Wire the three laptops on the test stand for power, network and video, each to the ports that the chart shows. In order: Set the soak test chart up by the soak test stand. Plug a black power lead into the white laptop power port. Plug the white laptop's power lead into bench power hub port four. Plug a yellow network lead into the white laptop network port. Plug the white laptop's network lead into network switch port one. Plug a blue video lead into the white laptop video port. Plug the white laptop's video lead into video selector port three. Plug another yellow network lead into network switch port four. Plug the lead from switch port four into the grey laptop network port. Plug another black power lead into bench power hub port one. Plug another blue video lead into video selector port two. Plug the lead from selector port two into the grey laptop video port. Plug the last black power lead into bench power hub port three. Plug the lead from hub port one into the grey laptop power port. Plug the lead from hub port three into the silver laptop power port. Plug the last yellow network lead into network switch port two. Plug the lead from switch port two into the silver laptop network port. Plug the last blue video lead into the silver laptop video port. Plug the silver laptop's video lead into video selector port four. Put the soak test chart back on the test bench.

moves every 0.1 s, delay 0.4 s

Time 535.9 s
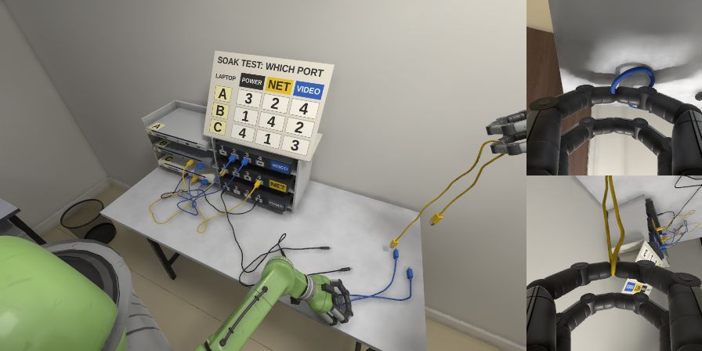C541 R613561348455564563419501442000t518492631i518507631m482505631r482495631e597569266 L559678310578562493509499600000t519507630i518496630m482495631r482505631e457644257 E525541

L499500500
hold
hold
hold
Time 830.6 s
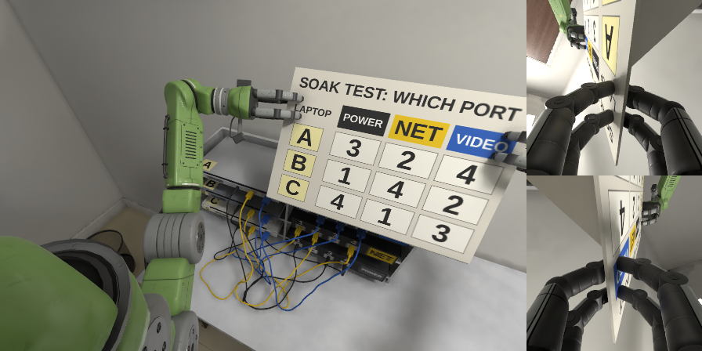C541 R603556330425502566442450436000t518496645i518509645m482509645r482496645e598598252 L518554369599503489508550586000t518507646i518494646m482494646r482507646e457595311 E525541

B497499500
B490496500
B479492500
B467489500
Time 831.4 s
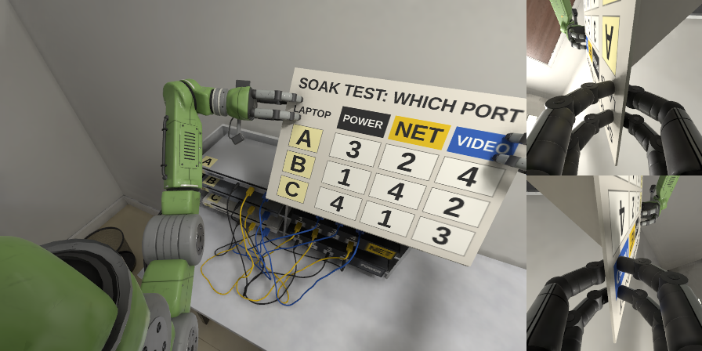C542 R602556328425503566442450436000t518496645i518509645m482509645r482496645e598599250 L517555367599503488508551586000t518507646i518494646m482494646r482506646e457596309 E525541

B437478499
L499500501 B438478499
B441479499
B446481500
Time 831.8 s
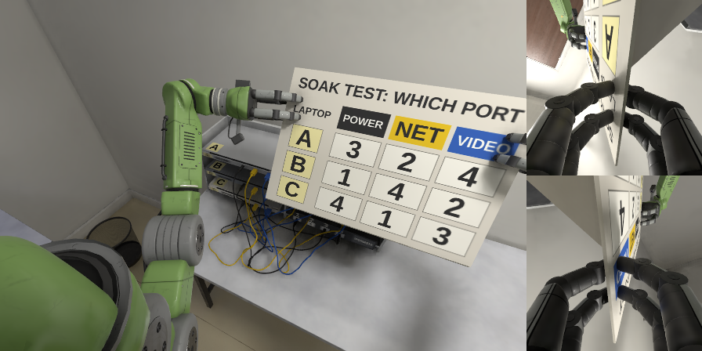C541 R602556328425502566442450435000t518496645i518509645m482509645r482496645e598599254 L517554368599503488508550586000t518506646i518494646m482494646r482506646e457596314 E525541

B453483500
B462486500
B472490499
B483494500
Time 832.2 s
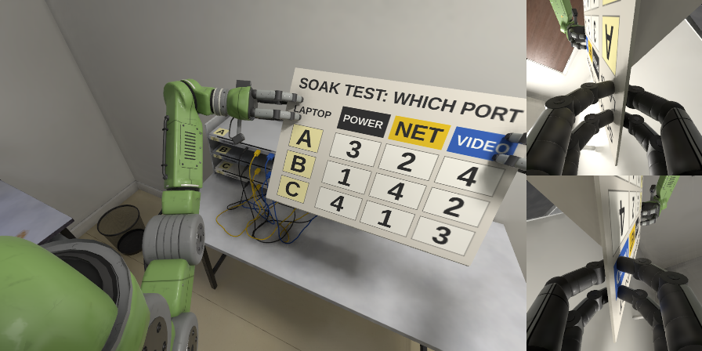C541 R602556329425502566442450435000t518496645i518509645m482509645r482496645e598599255 L517554368599503488508550586000t518506646i518494646m482494646r482506646e457596314 E525541

hold
hold
hold
Li500539472m500540471r500457465
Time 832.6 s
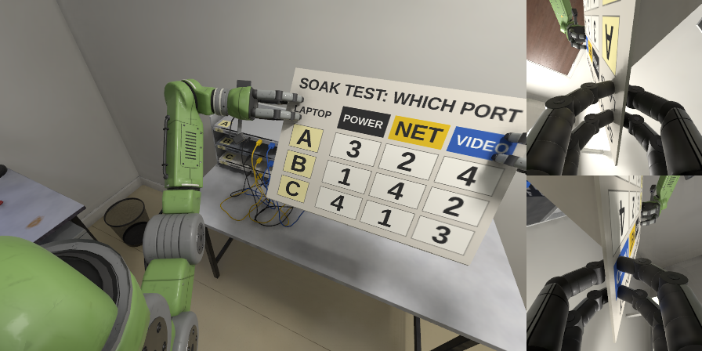C541 R602556329425502566442450435000t518496645i518509645m482509645r482496645e598599253 L518554369599503489508550586000t518506646i518494646m482494646r482506646e457596312 E525541

hold
hold
hold
hold
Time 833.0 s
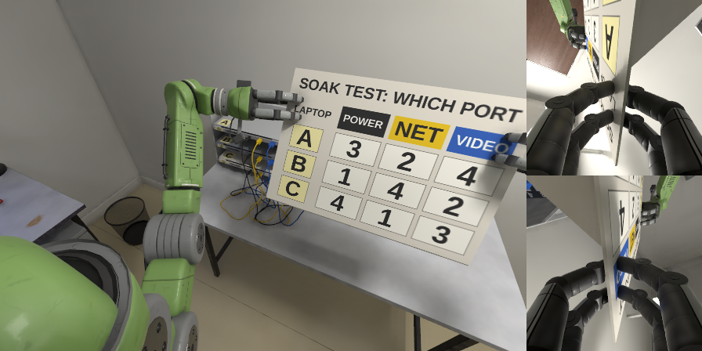C541 R602556329425502566442450436000t518496645i518509645m482509645r482496645e598599251 L517555369599503489508551586000t518507646i518494646m482494646r482506646e457596310 E525541

hold
hold
R499506497r500540466 L498505496500500500500
R498513493 L498513491
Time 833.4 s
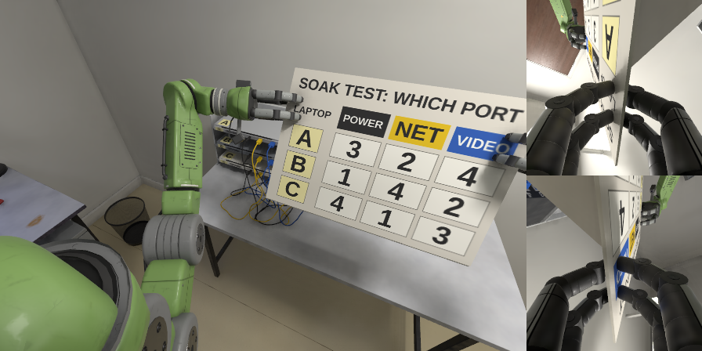C541 R602556328425502566442450435000t518496645i518509645m482509645r482496645e598599252 L517554368599503489508550586000t518506646i518494646m482494646r482506646e457596311 E525541

R497523488 L498523487
R497531485 L498532485
R498539485 L498539484
R500542487 L497542485
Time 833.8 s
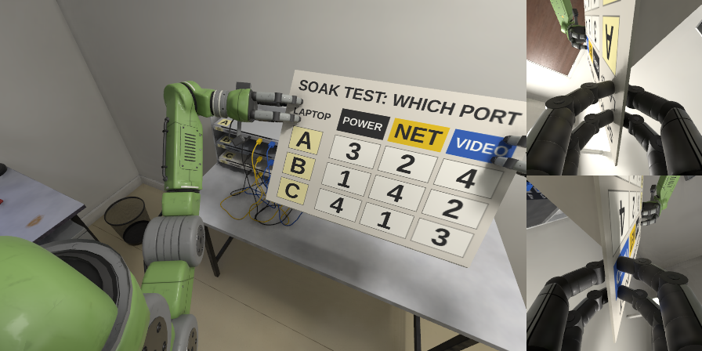C541 R602557328425502566442450435000t518496645i518509645m482509645r482496645e598599250 L517555368599503488509551586000t518506646i518494646m482494646r482506646e457596309 E525541

R501544489 L497544488500500501500
R501545491 L498545491
R502545492 L499546493e501517482
R502545492 L500547493i500538473r500456464e501514481
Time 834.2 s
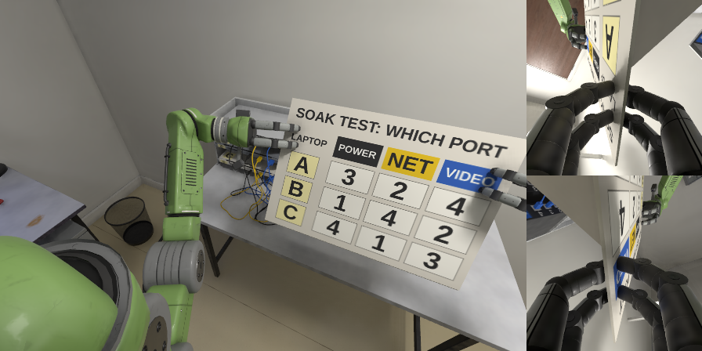C541 R602573323425502566442450436000t518496645i518509645m482509645r482496645e594609246 L516571362599503489508550586000t518506646i518494646m482494646r482506646e457606302 E525541

R502545492e496510495 L500547492e501516484
R502544493e492511493 L500546492e501516486
R501542493e493513494 L499543493e501507493
R500540494e497507497 L499540495e500512490
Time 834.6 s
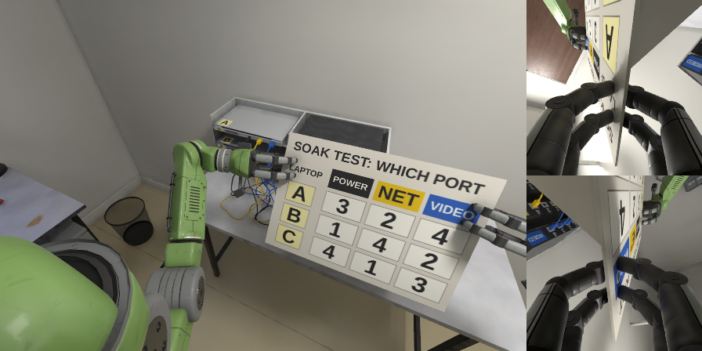C541 R602592319425502566442450435000t518496645i518509645m482509645r482496645e589618241 L517590358599503489508551586000t518507646i518494646m482494646r482506646e457615293 E525541

R501534496e497509497 L499534496e500508496
R501529497e499507499 L499530497e500511496
R501524498i500464476r500541465e499501499 L499525498e500510498
R501522498 L498522500e500507499
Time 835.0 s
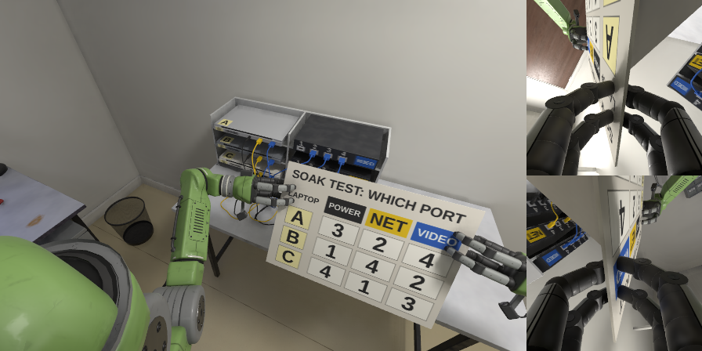C541 R603611317424502565442450435000t518496645i518509645m482509645r482496645e585624238 L517609355599503488509551586000t518506646i518494646m482494646r482506646e458621286 E525541

R500521498 L498521500
R500520498 L498520500
R500515498 L499514500
R500509498 L499509500t500471480m500539472r500456463
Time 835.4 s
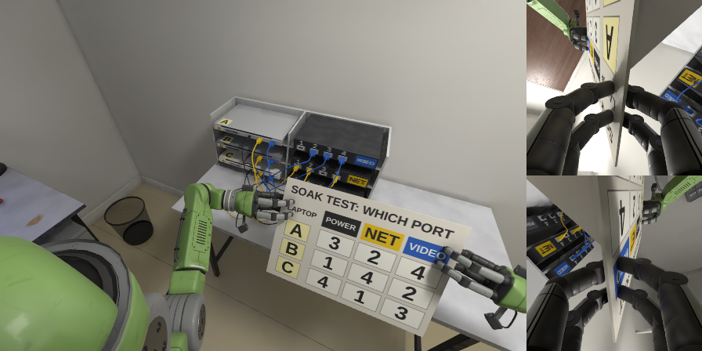C541 R603623316424502565443450435000t518496645i518509645m482509645r482497645e583626237 L517621354599503489508551586000t518506646i518494646m482494646r482506646e458625284 E525541

L498504500
hold
R500498499
hold
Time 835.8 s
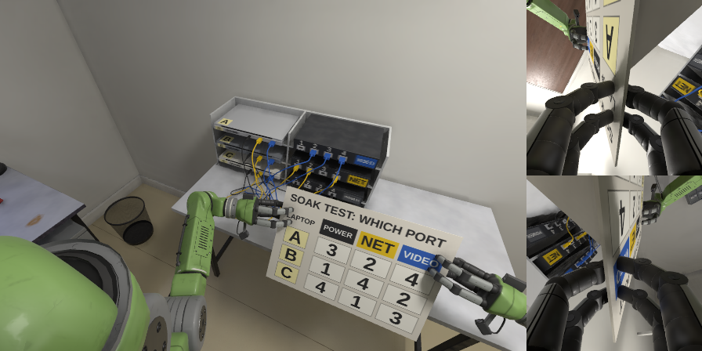C541 R603631316424502565442450435000t518496645i518509645m482509645r482497645e583627237 L517629354599503488508551586000t518506646i518494646m482494646r482506646e458627284 E525541

hold
R500500500 L498500501
R500501500 L498501502
R500502503 L498502504
R499502505 L498503507
R498502508 L497504510
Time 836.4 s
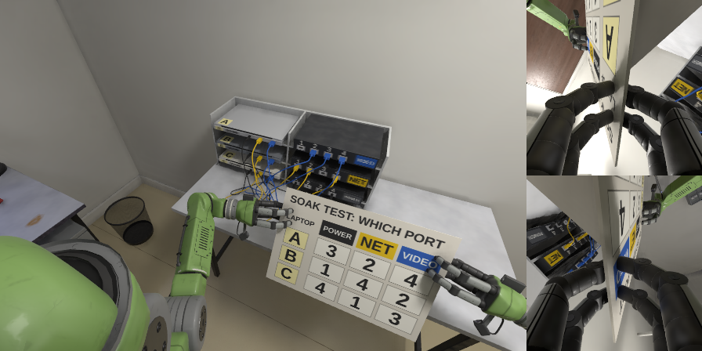C541 R603631316424502565442450435000t518496645i518509645m482509645r482497645e583628237 L517630354599503488508551586000t518506646i518494646m482494646r482506646e458627284 E525541

R497502511 L497504513
R497501514 L497501515
R497500516 L496501516
R497499517 L496501517
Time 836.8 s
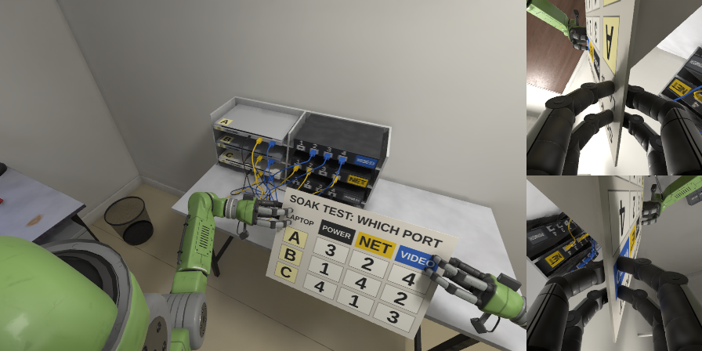C541 R602633318424502565442450435000t518496645i518509645m482509645r482497645e583628238 L517631356599503488508551586000t518506646i518494646m482494646r482506646e458627286 E525541

R497499517 L496501517
R498499517t500524484r500541464 L496501517
R497499517 L496501517
R497499516 L496501517
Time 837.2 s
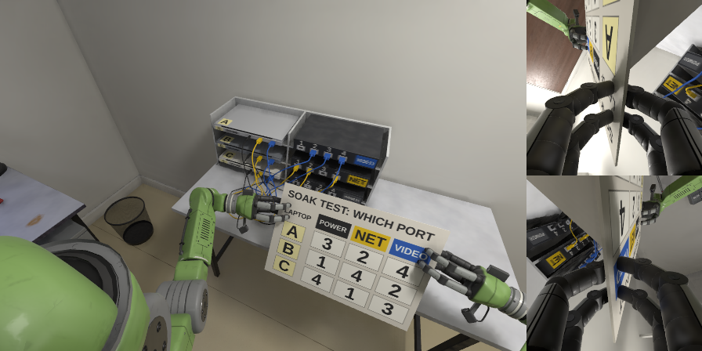C541 R601634324424502565443450435000t518496645i518509645m482509645r482496645e584628241 L516632363599503488509551586000t518506646i518494646m482494646r482506646e457626293 E525541

R497499516 L495501517
R497499516 L496501517
R498499516499501499500 L496501517
R498499516 L496501517
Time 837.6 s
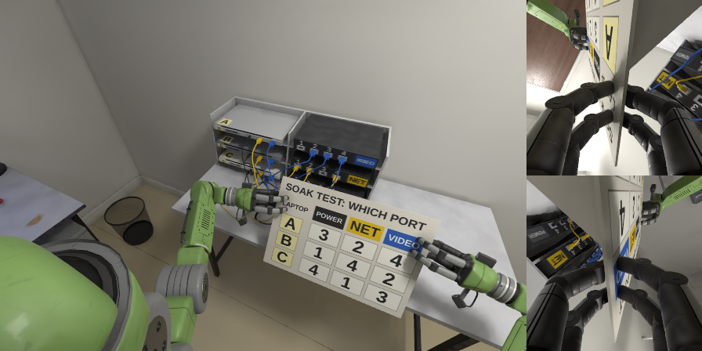C541 R600634331424502565443450435000t518496645i518509645m482509645r482496645e586626245 L515632370599503488509551586000t518506646i518494646m482494646r482506646e457624300 E525541

R497499516 L496501516
R497499515 L495501516
R497499515 L495501516m500539473r500456462
R498500513 L496501514e498487516
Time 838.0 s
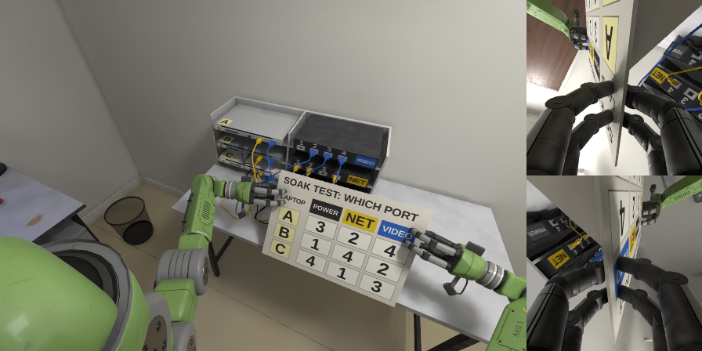C541 R600634338424502565443450435000t518496645i518509645m482509645r482496645e587625249 L514632376599503488509551586000t518506646i518494646m482494646r482506646e456621308 E525541

R498501509 L497502510e499490512
R499501505 L498502505
L499503502
hold
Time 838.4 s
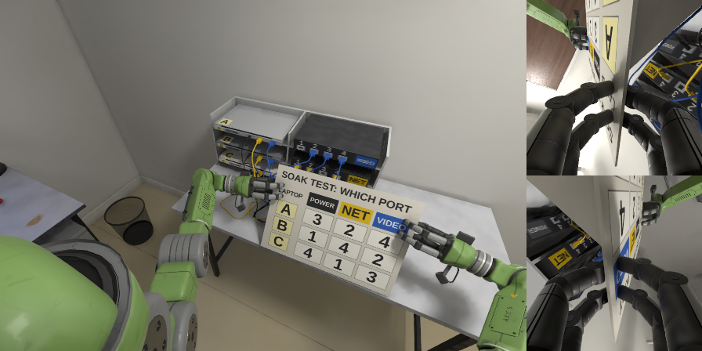C541 R598634345424503565442450435000t518496645i518509645m482509645r482496645e589623253 L513632384599503488509551586000t518506646i518494646m482494646r482506646e455617315 E525541

hold
R500502500t500519488i500472483m500470482r500534474 L499503501t501478486i500530482m500531481r500464473
Rt500507497i500489496m500489496r500513494 Lt500492496i500511495m500512495r500486493
Rt500499500i500500501m500500501r500499500 Lt500501500i500500501m500500501r500501500
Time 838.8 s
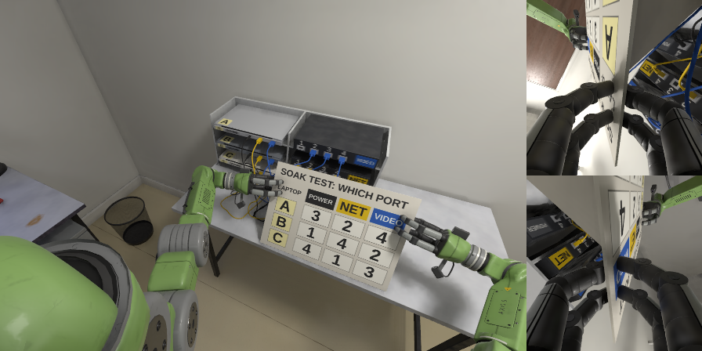C541 R598634349424503565442450435000t518496645i518509645m482509645r482497645e589622255 L513632387599503488509551586000t518506646i518494646m482494646r482506646e455614319 E525541

Rt500499500i500501500m500501500r500499500 Lt500501500i500499500m500499500
Rt500498499i500501499m500501499r500499499 Lt500502500r500502500
Rt500498499i500501499m500501499r500499499 Lt500502500i500500499m500500499r500502500
R499500500t500493500i500504500m500504500r500493500 Lt500506500i500497499m500496499r500506500
Rt500487502i500512501m500512501r500485501 Lt500511500i500490499m500489499r500512500
Rt500483502i500521501m500520500r500480501 Lt500516500i500483498m500482498r500516500
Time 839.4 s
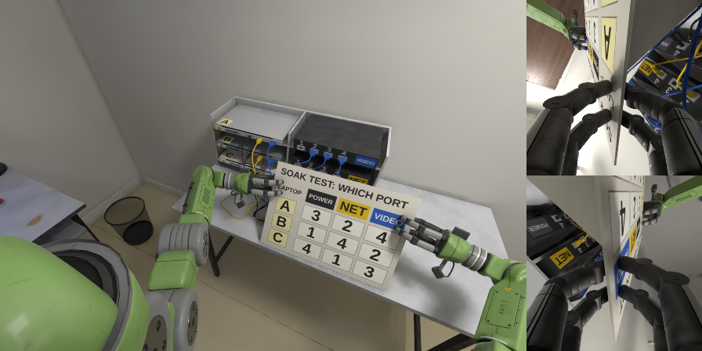C541 R598634349425503566442450436000t518494645i518511646m482511646r482495646e589622255 L512632388599503488508550586001t518507646i518491647m482491647r482507647e455614320 E525541

Rt500482501i500519500m500518500r500480500 Lt500518500i500481499m500482499r500518500
Ri500510500m500510500r500487500 Li500487500m500488500r500513500
Ri500501500m500502500 Li500494501m500495501r500508500
hold
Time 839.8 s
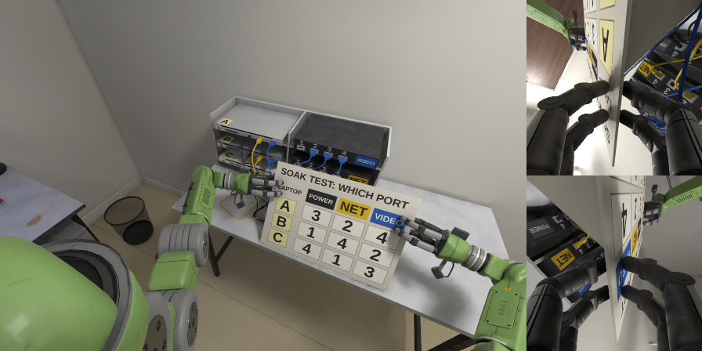C541 R598634348425503566442450436015t518486645i518517646m482517646r482488646e589622254 L512633387599504489508551586012t518514646i518486646m482485647r482513646e455614319 E525541

hold
hold
hold
hold
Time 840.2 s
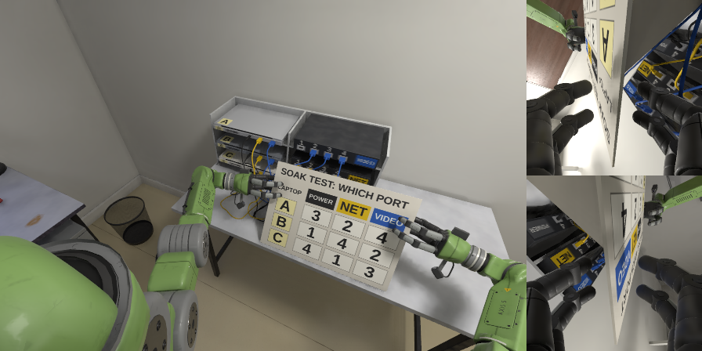C541 R598634348425503566442450436048t518469646i518534646m482533646r482470646e589622254 L512633387599504489508551586046t518531646i518469646m482469646r482530646e455614318 E525541

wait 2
R500499498 L499499499
R502498497 L496498499
R507498492 L490498500
R512497487 L484498501
R517497484 L478497502
R519497482 L474497502
R518497481 L473497500
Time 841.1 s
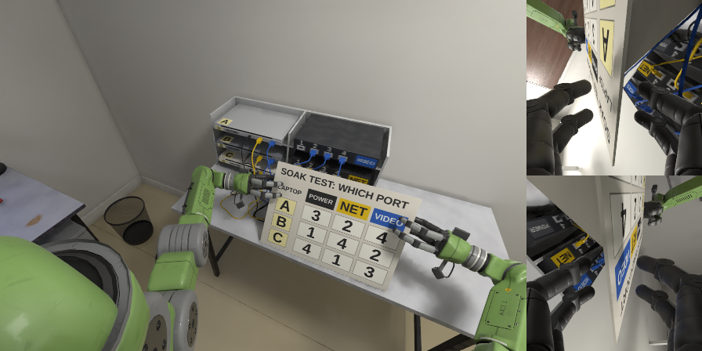C541 R598634348425503566442450436047t518469646i518532646m482532646r482469646e589622254 L512633387599504489508551586048t518532646i518468646m482468647r482532646e455614318 E525541

R515497479 L474496497
R508495475 L476494488
R501493469 L477491479
R494491464 L478490471
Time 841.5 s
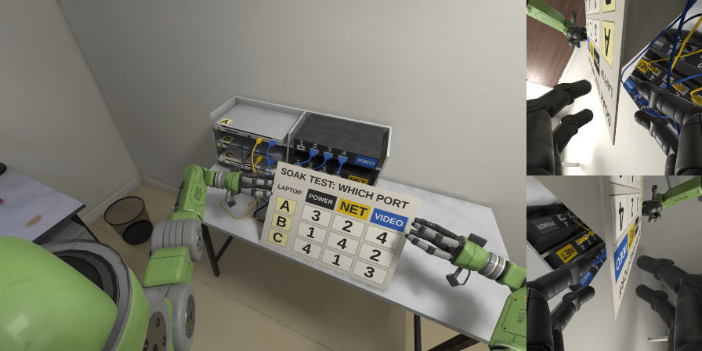C541 R605633342425503566442450436047t518469646i518532646m482532646r482469646e592621252 L503632388599504489508551586048t518532646i518468646m482468647r482532646e450612320 E525541

R490489462 L478489467
R488489462 L479489467
R488490465 L481490470
R490492473 L485493476
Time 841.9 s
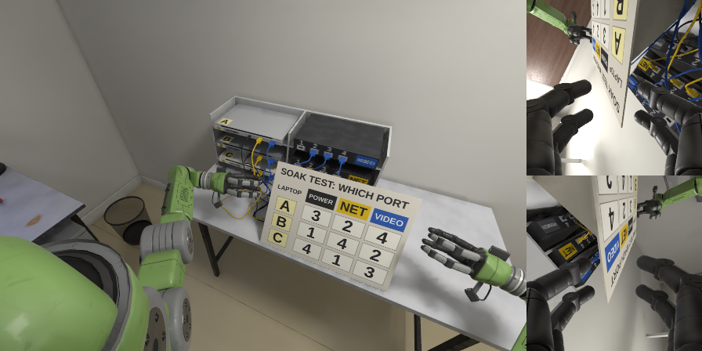C541 R609632333425504566441450436047t518469646i518532646m482532646r482469646e592623246 L494631385599504489507551586048t518532646i518468646m482468647r482532646e446612316 E525541

R494494482 L490495484
R497497491 L496497492
hold
hold
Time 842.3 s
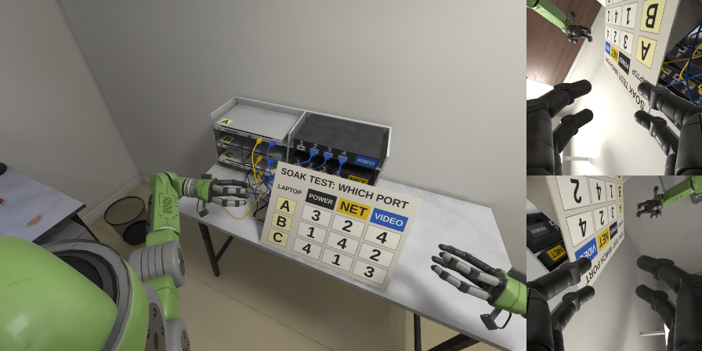C541 R605627316426504567441450437047t518469646i518532646m482532646r482469646e584627237 L484626372599504490507551586048t518532646i518468646m482468647r482532646e445615305 E525541

hold
hold
L499499498
hold
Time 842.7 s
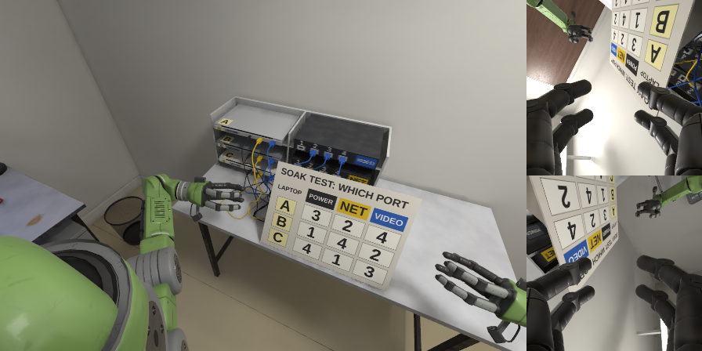C541 R603626312425504566441450436047t518469646i518532646m482532646r482469646e582628235 L481624368599504489507551586048t518532646i518468646m482468647r482532646e444614302 E525541

hold
hold
hold
hold
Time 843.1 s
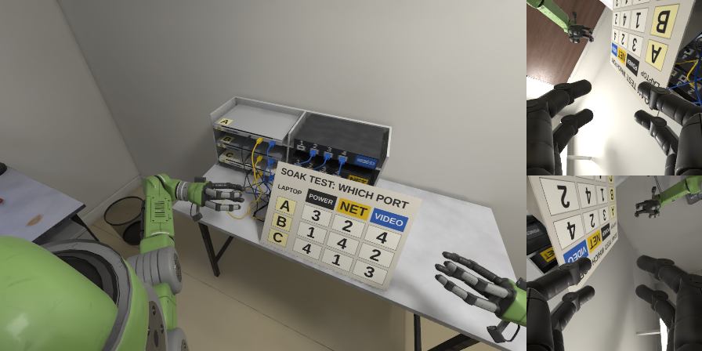C541 R603626312425503566442450436047t518469646i518532646m482532646r482469646e582627235 L481624367599504489508551586048t518532646i518468646m482468647r482532646e444614302 E525541

hold
hold
hold
hold
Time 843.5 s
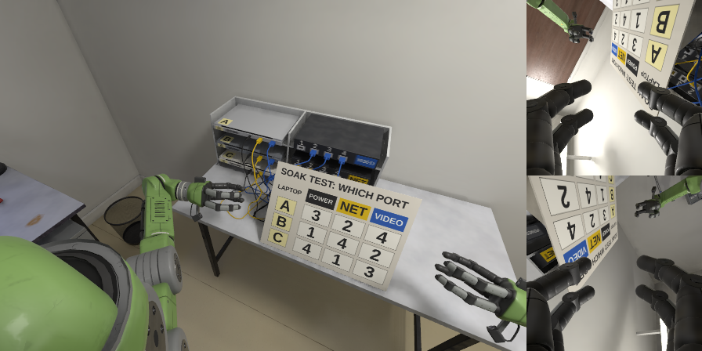C541 R603626312425503566442450436047t518469646i518532646m482532646r482469646e582627235 L481625367599504489508551586048t518532646i518468646m482468647r482532646e444614302 E525541

hold
hold
hold
hold
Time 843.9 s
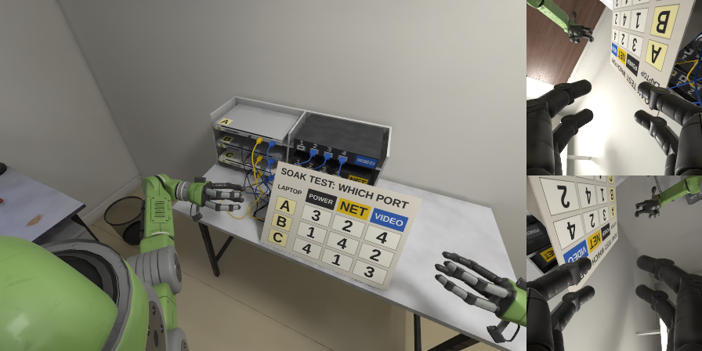C541 R603626312425503566442450436047t518469646i518532646m482532646r482469646e582627235 L481624367599504489508551586048t518532646i518468646m482468647r482532646e444614302 E525541

done
